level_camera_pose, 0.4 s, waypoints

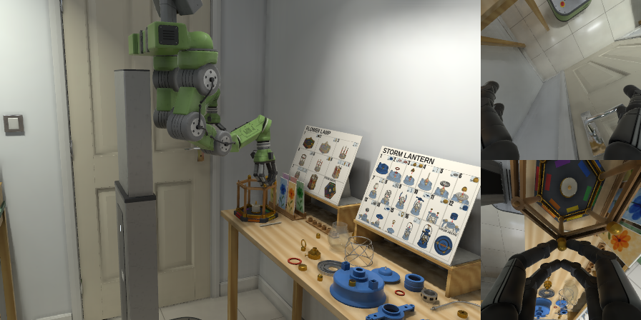R 121 447 1695, 10 99 -14, 80 0 60, 12, tips 18 -11 146, 18 16 146, -18 5 146, -18 -6 146. L -152 337 2199, 0 100 0, -99 0 14, 126, tips 18 96 131, 18 -96 133, -18 -97 133, -18 96 132. Base. Camera 1431, 0 20 98, 100 -2 0
R530612674510599486580500560012t500500500i500500500m500500500r500500500 L462584800500600500401500514126t500500500i500500500m500500500r500500500 B500500500

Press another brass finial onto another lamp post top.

R530614674511599487580499560000t500505498i500492497m500493497r500507497 Li500499499
